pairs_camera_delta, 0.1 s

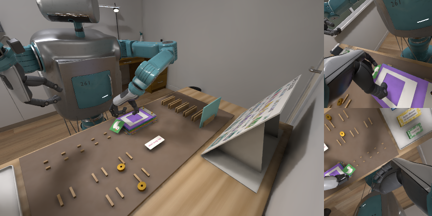R -343 -46 478, 40 5 92, -31 95 9, 12, tips 15 33 124, 21 61 125, 4 60 126. L -162 31 647, -2 78 63, 97 -15 21, 39, tips 14 -9 115, 15 -84 116, 6 -44 75. Base. Camera 1230, 4 -86 -52

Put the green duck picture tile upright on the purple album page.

R: position x=+0 y=+0 z=+0 grip=-1 thumb thumb_x=+0 thumb_y=+0 thumb_z=+0 index index_x=+0 index_y=+0 index_z=+0 middle middle_x=+0 middle_y=+1 middle_z=+0 | L: position x=-10 y=+4 z=-9 rotation rx=+1.3 ry=+7.8 rz=+3.6 grip=+1 thumb thumb_x=+0 thumb_y=+1 thumb_z=+1 index index_x=+0 index_y=+1 index_z=+0 middle middle_x=+0 middle_y=+0 middle_z=+0 | base forward=+0 left=+0 turn_left=+0.0
